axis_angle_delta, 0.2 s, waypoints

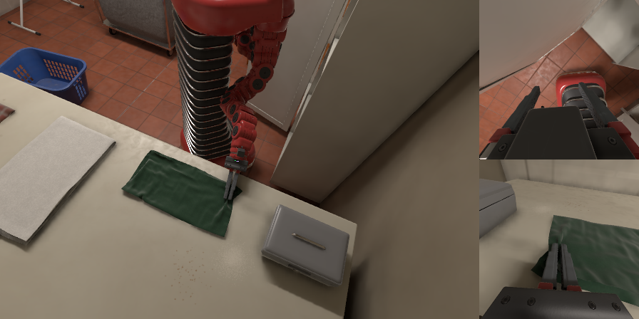R -257 -718 914, -52 -74 -43, -82 58 0, 6. L 407 169 697, 0 0 -100, 0 -100 0, 80. Camera -451 -1032 1750, 29 45 -84, 92 -38 12

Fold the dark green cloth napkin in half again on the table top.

right position: -0.1 0.0 -0.1; rotation: 0.83 0.47 -0.31 0.3; gripper: 0.5
left position: 0.0 0.0 0.0
